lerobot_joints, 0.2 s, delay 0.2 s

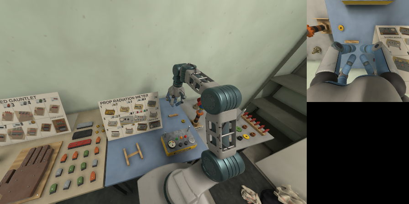R joints 80 -82 24 76 -1 79 -43, 517 -147 202, 0 0 -100, 69 72 0, 23, tips 0 -21 157, 21 0 157, 0 21 157, -21 0 157. Torso joints 591. Base. Camera 20 142 724, 71 -19 -68, -25 -97 0
{"j1.pos": 80.2, "j2.pos": -82.1, "j3.pos": 24.4, "j4.pos": 76.3, "j5.pos": -1.3, "j6.pos": 79.2, "j7.pos": -43.2, "grip.pos": 15, "thumb_x.pos": 0.0, "thumb_y.pos": -21.3, "thumb_z.pos": 157.3, "index_x.pos": 21.3, "index_y.pos": 0.0, "index_z.pos": 157.2, "middle_x.pos": 0.0, "middle_y.pos": 21.0, "middle_z.pos": 156.9, "ring_x.pos": -21.3, "ring_y.pos": 0.0, "ring_z.pos": 157.3, "t1.pos": 591.1, "forward.pos": 0.0, "left.pos": 0.0, "turn_left.pos": 0.0}

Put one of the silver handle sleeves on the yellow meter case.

{"j1.pos": 59.8, "j2.pos": -61.7, "j3.pos": 37.0, "j4.pos": 55.0, "j5.pos": 0.4, "j6.pos": 86.9, "j7.pos": -44.8, "grip.pos": 14, "thumb_x.pos": 0.0, "thumb_y.pos": -20.9, "thumb_z.pos": 157.2, "index_x.pos": 21.4, "index_y.pos": 0.0, "index_z.pos": 157.2, "middle_x.pos": 0.0, "middle_y.pos": 20.3, "middle_z.pos": 156.8, "ring_x.pos": -20.8, "ring_y.pos": 0.0, "ring_z.pos": 157.3, "t1.pos": 591.1, "forward.pos": 0.0, "left.pos": 0.1, "turn_left.pos": 0.0}
